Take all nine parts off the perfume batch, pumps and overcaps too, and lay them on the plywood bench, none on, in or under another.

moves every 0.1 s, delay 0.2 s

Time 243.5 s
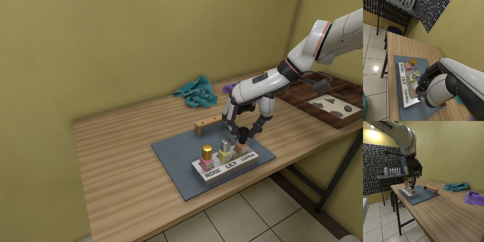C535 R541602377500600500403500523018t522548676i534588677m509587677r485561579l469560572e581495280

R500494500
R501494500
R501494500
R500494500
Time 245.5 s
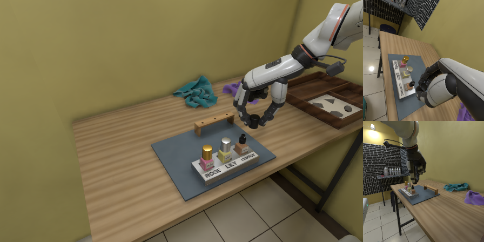C535 R551595383499600499406499533018t522548676i534588677m509587677r485561579l469560572e582495280

R529504517500509499500
R528505518500510499500
R528507518501510499500
R527508518501510499500
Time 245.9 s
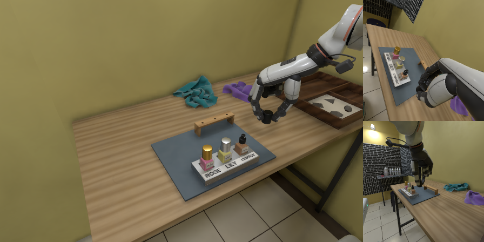C535 R564597391499600498411500545018t522548676i534588677m509587677r485561579l469560572e583496285

R526508518501510499500
R526509518501510499500
R526509517501510499500
R526508516501510499500
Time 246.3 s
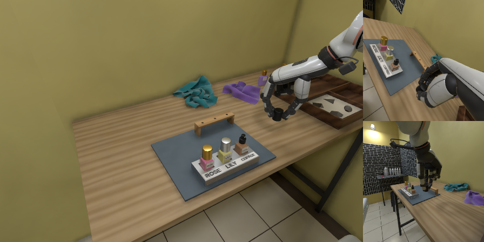C535 R576600399499600499419500559018t522548676i534588677m509587677r485561579l469560572e584496290

R527508516501510499500
R527509517501511499500
R526509518501511500500
R525509518501510500500
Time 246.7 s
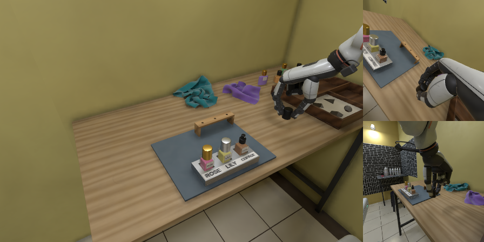C535 R588604406499600499429500570018t522548676i534588677m509587677r485561579l469560572e587498296

R524509518501510499500
R520513514501509499500
R516518509501507499500
R509525505501506499500
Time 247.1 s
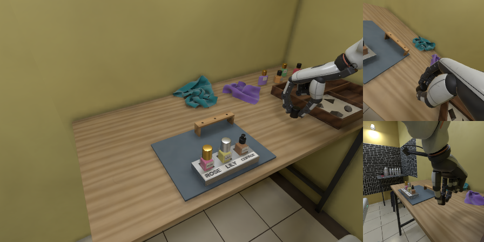C535 R598609414499600499441500580018t522548676i534588677m509587677r485561579l469560572e591500303

R503528502501505499500
R500523499
R499515498501501499500
R499507499
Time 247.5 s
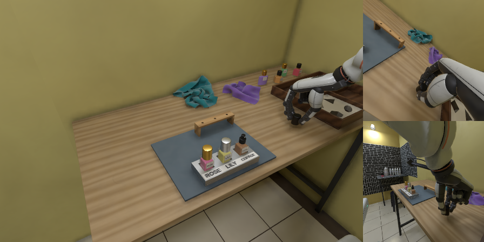C535 R602620416499600499448501585018t522548676i534588677m509587677r485561579l469560572e593502308

hold
hold
hold
hold
hold
